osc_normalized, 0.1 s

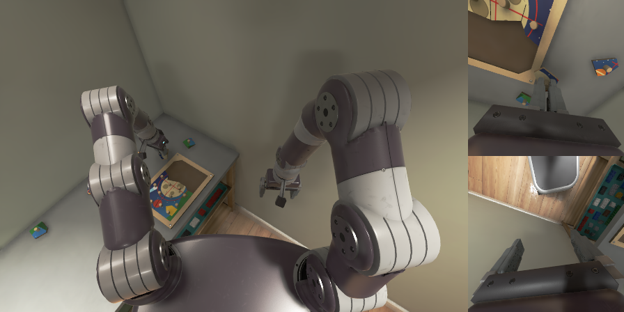R 327 -123 922, 0 0 -100, 0 100 0, 94. L 537 349 834, 15 -4 -99, 32 95 1, 11. Base. Camera 14 5 1602, 56 3 -83, 6 -100 0

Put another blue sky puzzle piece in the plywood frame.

[0.000, 0.000, 0.000, 0.000, 0.000, 0.000, -1.00, -0.050, -0.029, -0.001, -0.001, 0.003, -0.254, 0.99, 0.000, 0.000, 0.000]
